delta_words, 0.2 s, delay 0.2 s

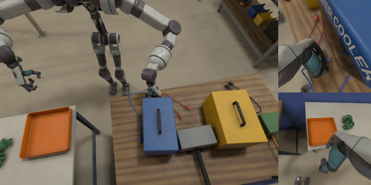R -754 864 561, 38 88 27, -33 41 -85, 30, tips 24 23 134, 24 93 136, 9 54 93. L 19 1099 505, -46 85 -27, -88 -47 0, 2, tips 25 -41 134, 27 -71 136, 9 -56 78. Base. Camera 1148, -5 88 47, 100 6 0

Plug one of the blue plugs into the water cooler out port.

L right 1 down 1 near 5 close 2t502490496i501509495m500500500
